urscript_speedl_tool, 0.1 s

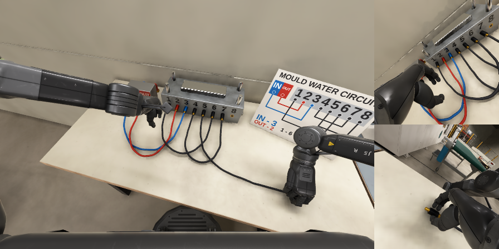R 385 572 128, 8 99 -9, -26 -7 -96, 21, tips 15 30 124, 23 67 126, 6 66 125, -10 40 66, -21 39 60. L -123 439 362, -1 100 0, -17 0 -98, 34, tips 15 -22 124, 24 -71 126, 6 -71 125, -10 -40 66, -21 -39 60. Base. Head 0 52. Camera 591, 0 79 61, 100 0 0

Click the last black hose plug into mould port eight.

speedl(in_tool([-0.002, 0.000, 0.007, 0.00, 0.00, 0.00]), a=5) # right
rq_move(189) # right
set_thumb([0.000, 0.000, 0.000]) # right
set_index([0.000, 0.000, 0.000]) # right
set_middle([0.000, 0.011, -0.001]) # right
set_ring([0.000, 0.000, 0.000]) # right
set_little([0.000, 0.000, 0.000]) # right
speedl(in_tool([-0.004, 0.001, 0.000, 0.00, 0.00, 0.00]), a=5) # left
rq_move(164) # left
set_thumb([0.000, 0.000, 0.000]) # left
set_index([0.000, 0.000, 0.000]) # left
set_middle([0.000, 0.000, 0.000]) # left
set_ring([0.000, 0.000, 0.000]) # left
set_little([0.000, 0.000, 0.000]) # left
set_base([0.000, 0.000, 0.00])
set_head([0.00, 0.00])
